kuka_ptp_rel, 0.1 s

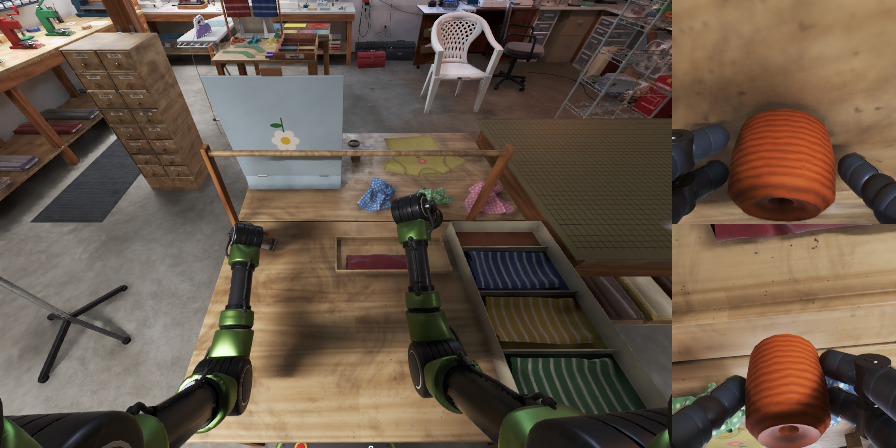R joints -4 22 98 -42 -91 -86, 690 -254 130, 52 0 -85, 0 100 0, 38, tips 0 -27 145, 12 28 146, -12 28 146. L joints 2 17 88 -28 -63 -100, 704 261 31, 49 -20 -85, 38 92 0, 62, tips 0 40 145, 12 -39 147, -12 -39 147. Torso joints 577. Base. Head 0 48. Camera 113 0 781, 67 0 -74, 0 -100 0

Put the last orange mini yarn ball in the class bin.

R: GRIP(23.7)
L: GRIP(53.0)
L: SET_thumb({thumb_x 0.0, thumb_y -1.5, thumb_z 0.0})
L: SET_index({index_x 0.0, index_y 1.4, index_z 0.0})
L: SET_middle({middle_x 0.0, middle_y 1.4, middle_z 0.0})
